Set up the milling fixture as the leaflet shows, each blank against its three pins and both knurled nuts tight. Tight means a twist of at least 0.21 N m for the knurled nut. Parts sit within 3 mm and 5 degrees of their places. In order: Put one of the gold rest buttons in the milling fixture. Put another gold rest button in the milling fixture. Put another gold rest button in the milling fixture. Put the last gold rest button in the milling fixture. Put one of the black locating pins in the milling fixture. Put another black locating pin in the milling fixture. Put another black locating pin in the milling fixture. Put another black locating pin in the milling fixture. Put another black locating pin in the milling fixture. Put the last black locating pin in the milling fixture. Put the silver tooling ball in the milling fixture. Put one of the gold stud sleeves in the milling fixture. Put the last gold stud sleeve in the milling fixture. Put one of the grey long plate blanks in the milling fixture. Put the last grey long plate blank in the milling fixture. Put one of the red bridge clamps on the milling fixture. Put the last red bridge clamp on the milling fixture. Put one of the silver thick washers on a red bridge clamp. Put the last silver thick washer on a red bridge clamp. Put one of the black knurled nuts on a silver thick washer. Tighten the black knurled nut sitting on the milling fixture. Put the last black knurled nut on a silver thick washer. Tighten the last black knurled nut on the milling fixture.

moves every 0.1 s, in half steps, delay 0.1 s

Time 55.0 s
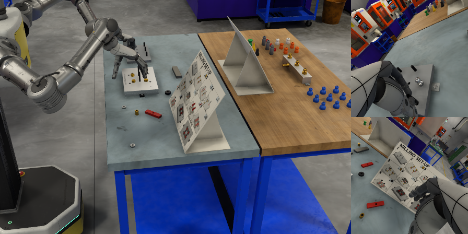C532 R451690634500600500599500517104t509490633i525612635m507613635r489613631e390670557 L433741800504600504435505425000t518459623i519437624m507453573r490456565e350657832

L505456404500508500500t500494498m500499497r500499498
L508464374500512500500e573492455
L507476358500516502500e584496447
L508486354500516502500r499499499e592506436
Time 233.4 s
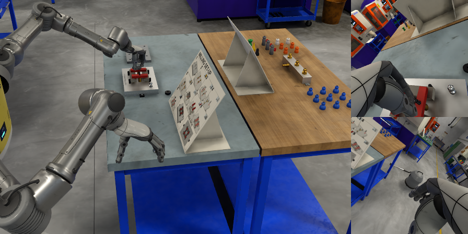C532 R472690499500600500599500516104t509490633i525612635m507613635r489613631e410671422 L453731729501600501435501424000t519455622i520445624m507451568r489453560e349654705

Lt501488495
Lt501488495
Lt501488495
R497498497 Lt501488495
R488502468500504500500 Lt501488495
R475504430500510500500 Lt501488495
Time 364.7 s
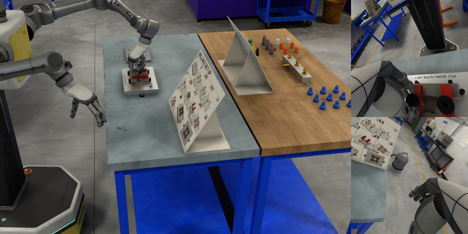C532 R419702572500600500593500464104t509490633i525612635m506613635r489613631e321647534 L452732728514598513571481567023t515472634i526432635m507433636r489457571e402659791

L499500504500508500500t503469490i498514495m499511494r500500497
L497500503500546500500t503472490r500500497e516504471
L495500505500588500500t503470489i498515495m500513494r500500497
L495500505500612500500t503467487i497516494m500515493r500500497e526508448
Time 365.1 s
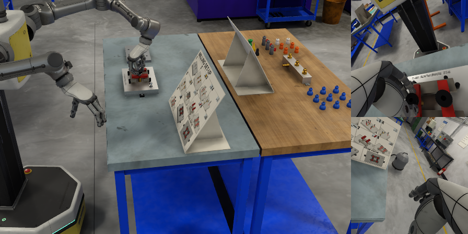C532 R419702572500600500593500464104t509490633i525612635m506613635r489613631e320647534 L453732728517598507589481542019t515469634i526433635m506433635r489457567e405659787

L493500506502618500500t503466486i497518493r500500497
L495500512502616500500t503465486r500499497
L497502513502608500500t503466486i497521492m500510495r500499497e512508474
L497502513502570500500t503467486r500499497e510502481
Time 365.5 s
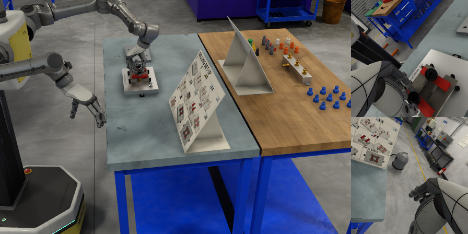C532 R419702571500600500593500464104t509490633i525612635m506613635r489613631e320647534 L453732727518598491591480464016t516467633i526430636m506438634r489456563e408660781

L499500513502530500500t502468486i496523491m500507495r500499498e504500491
L499500513t502468487e504502493
Lt502468487m501506496r500498499
L499500513502500500500t501475491i499519494m501504497r500499499
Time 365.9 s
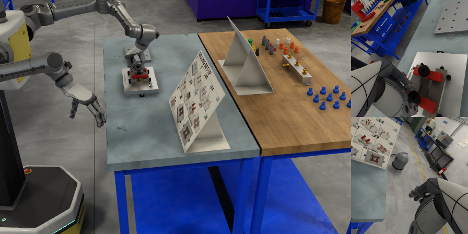C532 R419702571500600500593500464104t509490633i525612635m506613635r489613631e321647534 L452732727517598490586480453016t516467633i524430636m506439634r489454560e408660780

Lt500491498i500506499m500501499r500501500
Lt500500499i500499500m499500500
Lt500500499m500499500r500501501
Lt500500499i500499500m500498500
Lt500499500i500499500m501497500
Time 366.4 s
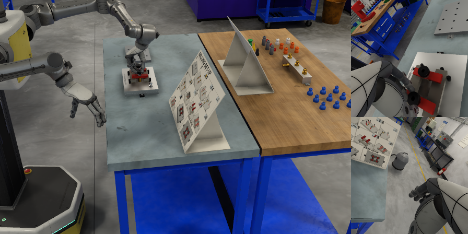C532 R419702572500600500593500464104t509490633i525612635m506613635r489613631e321647534 L452732728517598490586481453020t515470633i524428636m505439634r489455561e408660780

Lt500501500i500497500m500495500
Lt499504500i500494500m501488501r500501503
Lt499507500m501483501r500501506
Li501497499m502487501r500501506
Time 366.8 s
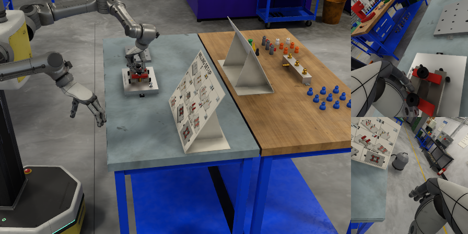C532 R419702572500600500594500465104t509490633i525612635m506613635r489613631e321647534 L453733729517598490586481453033t514475633i524423636m505427634r489456564e408660781

Lt500502501i501500500m501495501r500500506
Lt500499501i501500500m501501501r500500504
L496494501r500500503
L497482503
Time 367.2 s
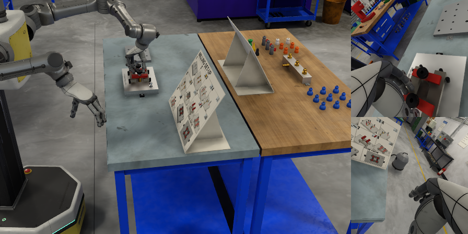C532 R419702572500600500593500464104t509490633i525612635m506613635r489613631e321647534 L452732729517598490586481453037t514476634i526423636m507422635r489456571e408660781

L497464503500498500500
L488444503500490500500
L478430501500476500500
L469428501500456500500e483454516
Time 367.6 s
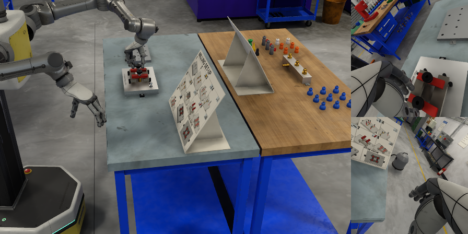C532 R419702572500600500593500464104t509490633i525612635m506613635r489613631e321647534 L451722729518598492590480460037t514476634i526423636m507423635r489456571e406654782

L464432503500438502500
L461436501499430502500
L459438502499430502500
L458436504498438500500e467456535
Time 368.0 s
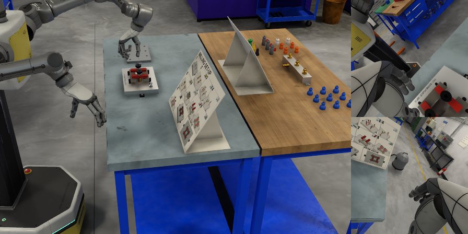C532 R419702572500600500593500464104t509490633i525612635m506613635r489613631e321647534 L443708729519598501598481505037t514476634i526423636m507423635r489456571e401645789

L458436504498450500500
L470458503499470502500
hold
hold
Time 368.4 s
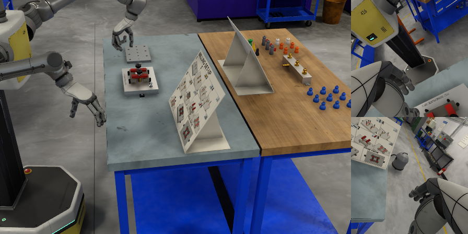C532 R419702572500600500593500464104t509490633i525612635m506613635r489613631e321647534 L437700730519598505594481528037t514476634i526423636m507423635r489456571e396639794

hold
hold
hold
hold
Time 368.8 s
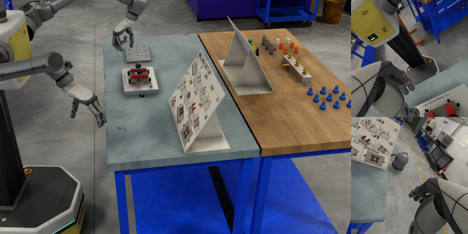C532 R419702572500600500593500464104t509490633i525612635m506613635r489613631e321647534 L437700730518598505594481528037t514476634i526423636m507423635r489456571e396639794

hold
hold
hold
hold
hold
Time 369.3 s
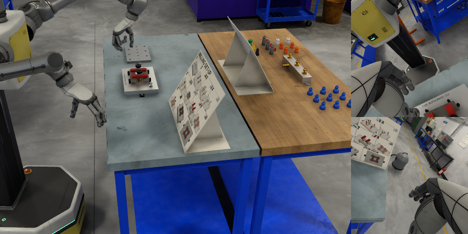C532 R419702572500600500593500464104t509490633i525612635m506613635r489613631e321647534 L437700730518598505594481528037t514476634i526423636m507423635r489456571e396639794

hold
hold
L498498500
hold
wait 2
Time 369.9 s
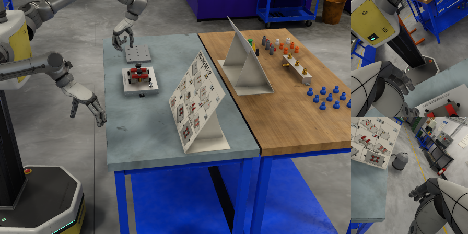C532 R419702572500600500593500464104t509490633i525612635m506613635r489613631e321647534 L438700729518598505594481528037t514476634i526423636m507423635r489456571e396639794

done
